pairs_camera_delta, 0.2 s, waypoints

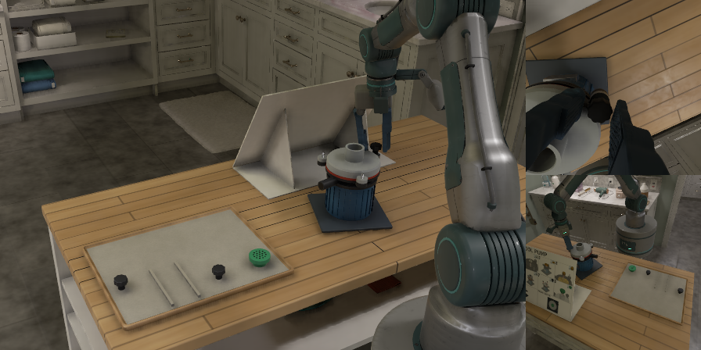R 285 -70 1473, 11 89 45, 98 -1 -22, 34. Camera 805, 2 -88 -48

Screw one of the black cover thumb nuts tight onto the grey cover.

position x=-2 y=-1 z=+1 rotation rx=+0.1 ry=-0.2 rz=-0.2 grip=-23
